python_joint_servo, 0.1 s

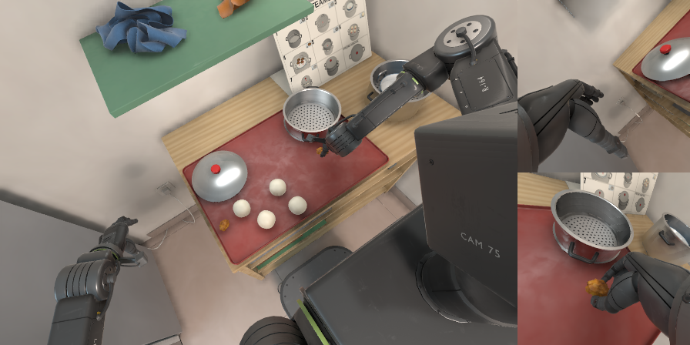R joints 94 45 -130 125 42 -76 154, 432 -197 70, 7 25 -97, 58 -80 -16, 14, tips 13 21 104, 12 58 105, 6 37 57, -9 35 52, -18 33 46. L joints 120 99 -125 120 -110 47 -160, 449 407 207, 9 -2 -100, -99 14 -9, 81, tips 13 10 103, 18 -89 104, 3 -90 105, -11 -90 102, -24 -88 86. Torso joints 737. Base. Camera 133 146 793, 44 -14 -89, -53 -84 -13
right.servo_j([1.639, 0.786, -2.268, 2.187, 0.737, -1.328, 2.693])
right.gripper.move(0.014)
right.move_thumb(0.013, 0.021, 0.104)
right.move_index(0.012, 0.058, 0.105)
right.move_middle(0.006, 0.037, 0.057)
right.move_ring(-0.009, 0.035, 0.052)
right.move_little(-0.018, 0.033, 0.046)
left.servo_j([2.094, 1.729, -2.179, 2.092, -1.912, 0.823, -2.798])
left.gripper.move(0.081)
left.move_thumb(0.013, 0.010, 0.103)
left.move_index(0.018, -0.089, 0.104)
left.move_middle(0.003, -0.090, 0.105)
left.move_ring(-0.011, -0.090, 0.102)
left.move_little(-0.024, -0.088, 0.086)
torso.move(0.737)
base.move(0.000, 0.000, 0.000)

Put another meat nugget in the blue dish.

right.servo_j([1.720, 1.025, -2.298, 2.198, 0.696, -1.188, 2.398])
right.gripper.move(0.000)
right.move_thumb(0.013, 0.025, 0.103)
right.move_index(0.013, 0.054, 0.104)
right.move_middle(0.005, 0.037, 0.057)
right.move_ring(-0.008, 0.034, 0.052)
left.servo_j([2.093, 1.730, -2.182, 2.093, -1.916, 0.821, -2.795])
torso.move(0.739)
